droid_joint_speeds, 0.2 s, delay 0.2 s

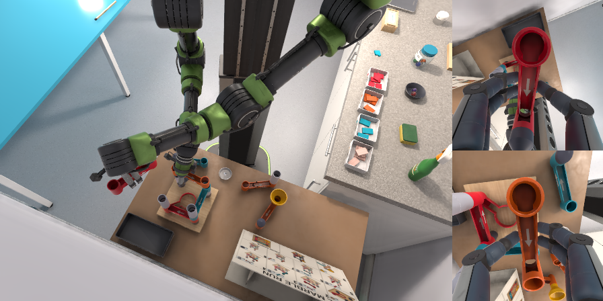R joints -3 -31 123 -17 -59 -151, 317 -234 991, -5 2 -100, -93 37 6, 21, tips 0 -18 143, 12 20 146, -12 19 146. L joints -56 57 48 36 -96 107, 423 -380 1236, 4 3 -100, -71 -70 -5, 21, tips 0 19 144, 12 -18 146, -12 -18 146. Torso joints 843. Base. Camera 736 -96 2065, -45 1 -89, -3 100 3

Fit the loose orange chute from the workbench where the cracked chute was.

[0.00, 0.01, 0.00, 0.00, 0.00, 0.00, 0.96, 0.000, 0.000, 0.000, 0.000, 0.000, 0.000, 0.000, 0.000, 0.000, 0.00, 0.00, -0.01, 0.00, 0.00, 0.00, 0.96, 0.000, 0.000, 0.000, 0.000, 0.000, 0.000, 0.000, 0.000, 0.000, 0.000, 0.000, 0.000, 0.00]
